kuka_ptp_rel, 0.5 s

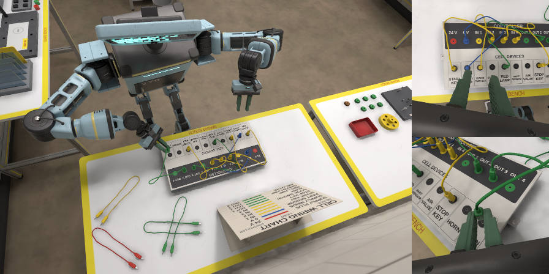R joints 126 51 -107 137 -135 50 -118, 459 -97 120, 52 48 -71, 67 -74 -1, 12. L joints 138 65 -82 123 -85 87 -141, 474 266 282, 40 -15 -90, -35 -94 0, 28. Torso joints 381. Base. Camera 894 -157 1056, -40 24 -88, 41 91 7

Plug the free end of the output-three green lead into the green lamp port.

R: PTP_REL {A1 -3.51, A2 -0.49, A3 -0.76, A4 -1.01, A5 -4.47, A6 -1.61, A7 -0.32}
R: GRIP(0.0)
